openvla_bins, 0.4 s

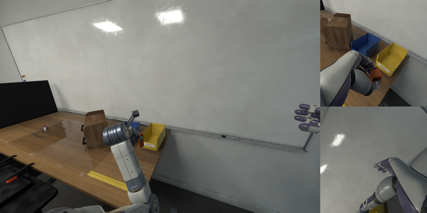R 326 24 237, -66 -30 69, 75 -29 59, 96, tips 15 -12 123, 21 106 124, 4 106 125, -13 107 122, -28 104 102. L -113 168 596, 53 54 65, 63 25 -73, 20, tips 15 -28 124, 21 -63 126, 4 -63 125, -13 -58 122, -28 -59 109. Base. Camera 625, 0 -95 -32

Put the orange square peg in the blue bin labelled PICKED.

128 128 128 128 128 128 255 128 128 128 128 128 128 128 128 128 128 128 128 128 128 128 113 120 151 128 125 127 14 128 128 128 128 128 128 128 128 128 128 128 128 128 128 128 128 128 128
